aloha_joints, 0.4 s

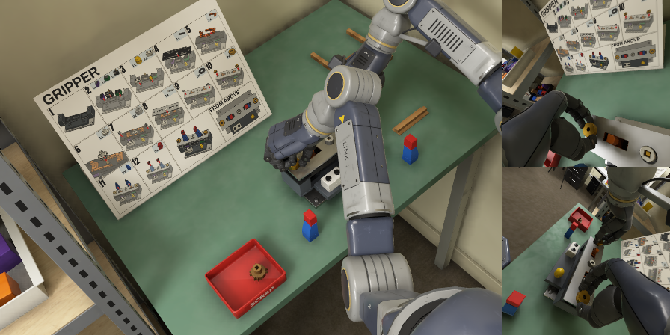R joints 14 51 -15 57 50 -102 -78, 571 -154 110, 0 -1 -100, 5 100 -1, 17, tips 14 30 124, 24 62 125, 6 63 125, -9 40 62, -21 39 56. L joints -27 46 -9 66 -30 -102 71, 572 26 110, 0 0 -100, -70 -71 0, 17, tips 16 -31 124, 23 -63 125, 5 -62 124, -10 -40 61, -21 -40 55. Torso joints 597. Base. Camera 37 369 940, 55 -26 -79, -60 -79 -16
[-0.475, 0.796, -0.161, 1.152, -0.530, -1.779, 1.233, 0.17, 0.016, -0.031, 0.124, 0.023, -0.063, 0.125, 0.005, -0.062, 0.124, -0.010, -0.040, 0.061, -0.021, -0.040, 0.055, 0.238, 0.898, -0.268, 0.991, 0.871, -1.777, -1.359, 0.17, 0.014, 0.030, 0.124, 0.024, 0.062, 0.125, 0.006, 0.063, 0.125, -0.009, 0.040, 0.062, -0.021, 0.039, 0.056, 0.597, 0.000, 0.000, 0.000]

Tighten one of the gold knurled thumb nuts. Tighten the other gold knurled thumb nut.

[-0.236, 0.611, -0.194, 1.464, -0.043, -1.438, 0.255, 0.01, 0.017, -0.060, 0.112, 0.021, -0.047, 0.119, 0.006, -0.050, 0.119, -0.010, -0.041, 0.058, -0.021, -0.041, 0.052, 0.187, 0.593, -0.219, 1.497, 0.426, -1.497, -0.433, 0.01, 0.019, 0.059, 0.112, 0.021, 0.049, 0.120, 0.005, 0.049, 0.118, -0.010, 0.040, 0.058, -0.021, 0.040, 0.052, 0.597, 0.000, 0.000, 0.000]
